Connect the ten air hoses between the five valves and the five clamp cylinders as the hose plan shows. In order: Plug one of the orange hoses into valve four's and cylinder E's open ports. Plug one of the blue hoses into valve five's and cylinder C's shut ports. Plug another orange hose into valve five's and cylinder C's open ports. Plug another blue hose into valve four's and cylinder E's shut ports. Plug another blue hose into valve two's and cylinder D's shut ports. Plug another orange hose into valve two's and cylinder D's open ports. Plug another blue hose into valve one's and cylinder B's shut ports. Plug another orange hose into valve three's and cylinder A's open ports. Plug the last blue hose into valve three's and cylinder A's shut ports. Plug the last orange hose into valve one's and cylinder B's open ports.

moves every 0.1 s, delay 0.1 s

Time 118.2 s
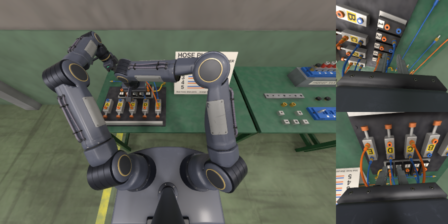C561 R457629354499597525400500496024e530556315 L418632398521598505479499598024e417566318 E500560

R523459502484480498500 L497477500496515528500
R531467509486475496500 L494485501498517529500
R536472513489472496500 L493488502500519528500
R535478513491473496500e510509510 L493491501501517524500
R530482511494477496500e506508508 L494493501502514520500
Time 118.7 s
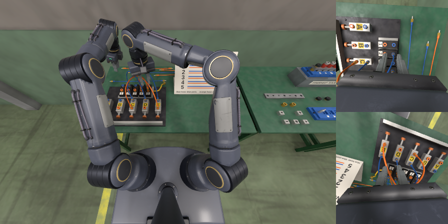C561 R471610358500600499410500457024e537558318 L415622399473596502508500600024e433560319 E500560

R521489508496484497500 L496495500502509514500
R514493505498490498500 L498497500502506509500
R507496502499495499500 L500498499501503504500
hold
hold
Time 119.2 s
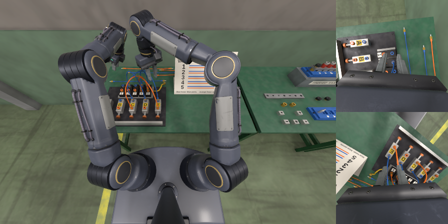C561 R478606361504600494421500438024e539560320 L414621399457590509521500598024e438555316 E500560

R501500498
hold
R501499499500500500500
hold
hold
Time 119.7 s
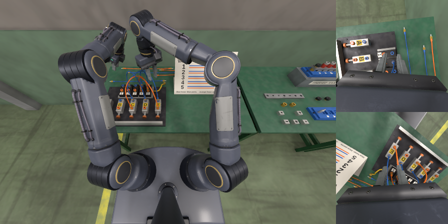C561 R478606361505600494421500438024e539560320 L414621399457590509521500598024e438555316 E500560

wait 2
B502503498
B506513490
R500500499 B513527479
B520540469
B525549462
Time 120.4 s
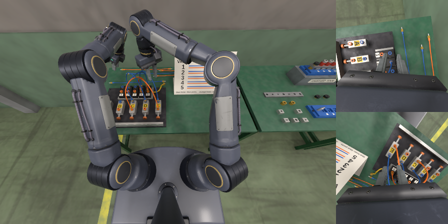C561 R478606362504600494421500438024e538560321 L413620400457590509521500598024e437556317 E500560

B527553459
B527553459
B525549462
B520539469
L503497498 B515528477
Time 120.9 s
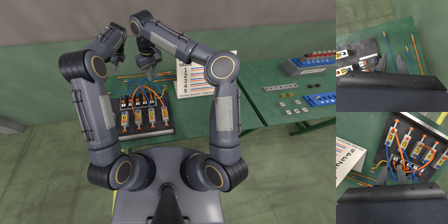C561 R479606361505600494421500439024e540560320 L414621399457590509521500598024e439555316 E500560

B507514489
hold
hold
hold
hold
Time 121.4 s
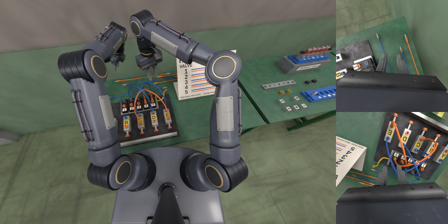C561 R479606361504600494421500439024e540560320 L414620399457590509521500598024e438555316 E500560

hold
hold
hold
R504502503500497500522 L498504504501501502518
R509506510499494499500 L495510510501503504500
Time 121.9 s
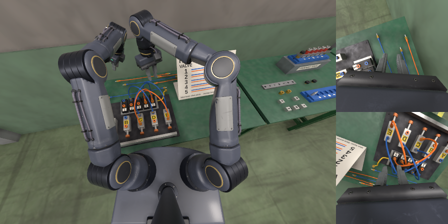C561 R478606361505600494421500439024e539560320 L414621399457590509521500598024e438555316 E500560

R518512517498490498500 L492520515502505507500
R526516522498485498500 L490529519503507509500
R535522528497479497500 L487539525504509512500
R542525533497475496500 L485545530505510515500
R546529537497473495500 L483550532506511515500
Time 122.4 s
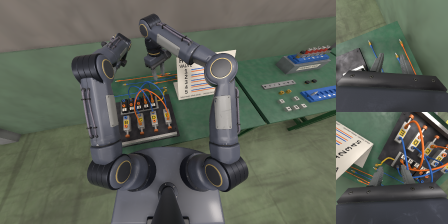C561 R488613371509599492437500422046e541565324 L409633409447583517530500595042e441563323 E500560

R548530539498471494500 L483551531506511515500
R544528536499473494500 L484546526506509512500
R540525533499475495500 L486542522505507509500
R532519526500480496500 L488532516504505506500
R525515521500484497500 L491526510503503504500
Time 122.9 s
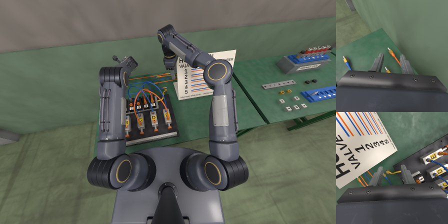C561 R511628390522597495479499402046e545575330 L400658423434567533545500589042e445583333 E500560

R516509512500490498500 L494516505
R509505506501495499500e502508504 L496510501
R504502502501498499500
hold
hold
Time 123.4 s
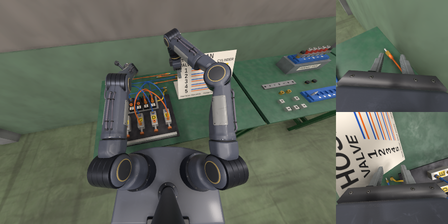C561 R519632397526597499496500400046e547578332 L397667426433564537547500588042e445592336 E500560

L500499499
hold
R500500498
hold
R500500498
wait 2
L498502500500499500500
L494506501500498500500
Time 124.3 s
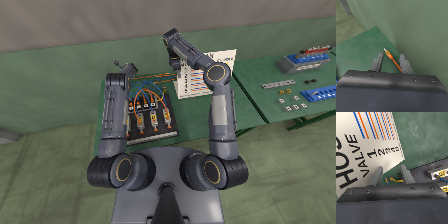C561 R518633397526597499496500400046e547578332 L397667427433564537547500588042e445592336 E500560

L489513502500497500500
L487515503500497500500
L489517502500497500500
L493514501500498500500
L497510500
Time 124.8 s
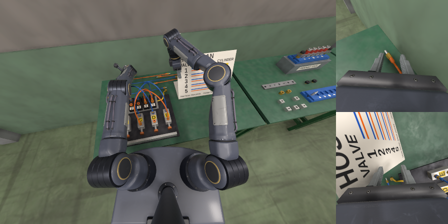C561 R519633397526597499496500400046e547578332 L392674428431564533543500590042e441603337 E500560

L499505499
L500502499
hold
hold
L501499498500500500460
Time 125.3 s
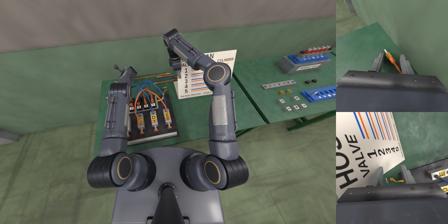C561 R518633397526597499496500400046e547578332 L391677429431565532542500591042e441608338 E500560

L501498498500500500460
L501498498500500500460
L501498498501500500465
hold
hold
hold
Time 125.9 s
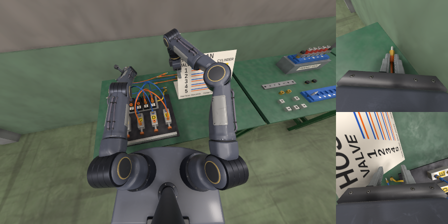C561 R518633397526597499496500400046e547578332 L391677429431564533542500591010e441607338 E500560

hold
hold
R501494500500498500500 L500496499
R503488501500496499500 L501492498
R504481502500493498500 L504486495499498497500
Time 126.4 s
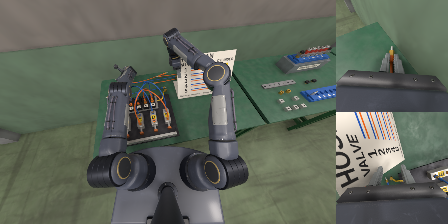C561 R519631397526597499498500400046e547578331 L391676429431564533542500591010e441607338 E500560

R504479502500492498500 L508481490497495494500
R504477503500492498500 L513474484495492489500
R505479503501492498500 L518469479494489485500
R504484501501494499500 L524467473494486481500
R503491500500497499500 L527469470494484478500
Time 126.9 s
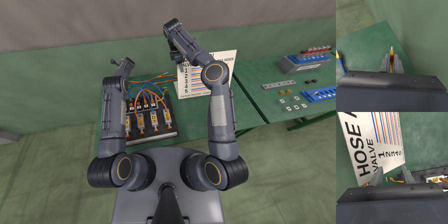C561 R521621399529596504511500401046e543575330 L397665422440577519530500595010e439596336 E500560

R501497499 L525472472495485479500
L520477476496487482500
L516484481497490486500
L511489486499493490500
L506495493
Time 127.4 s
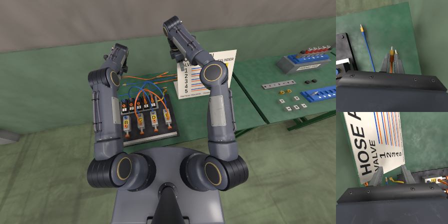C561 R521620399530595503513500401046e542575330 L408653411464593503508500600010e434583332 E500560

L502497497
hold
L501499498500500500500
B500501501
B500505510
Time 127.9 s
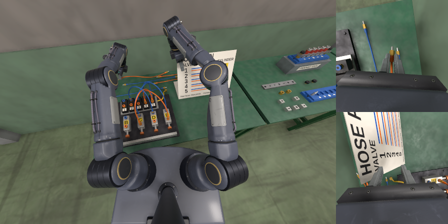C561 R521620399530595503513500401046e542575330 L408653410466594502507500600010e434581331 E500560

L500498499 B500513526
B500521543
B500527554
B500528557
B500522546
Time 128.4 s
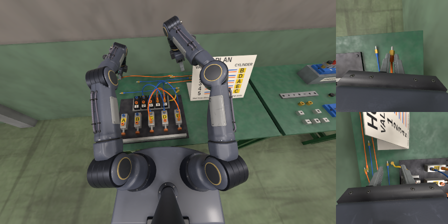C561 R521620399530595503513500401046e546575329 L408652410466594502506500600010e437582332 E500560

L503498498500500500500 B500514530
hold
hold
hold
hold
